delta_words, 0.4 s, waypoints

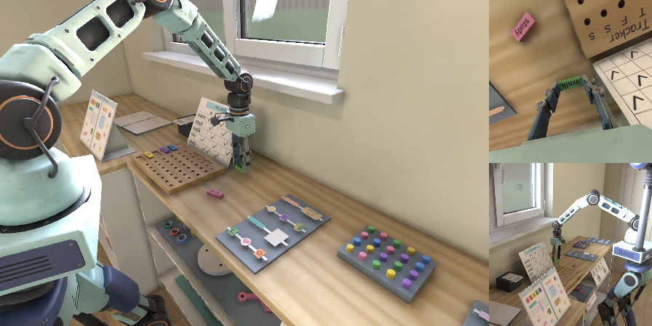R -22 468 866, 0 100 1, -52 -1 85, 53. Base. Camera 1281, -1 48 88, 100 2 0

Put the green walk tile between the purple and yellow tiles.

R up 22 tipaway 0 close 9 B500500500
